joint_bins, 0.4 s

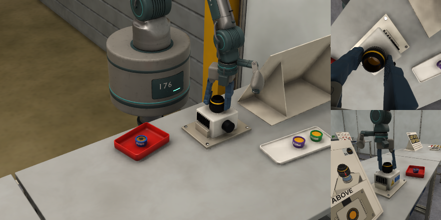R joints -3 31 118 0 31 57, 504 28 110, 0 0 -100, 81 59 0, 55. Torso joints 255. Base. Camera 1738 -910 1082, -73 42 -54, 50 86 -1

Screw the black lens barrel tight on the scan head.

131 129 126 129 129 179 129 128 128 128 128
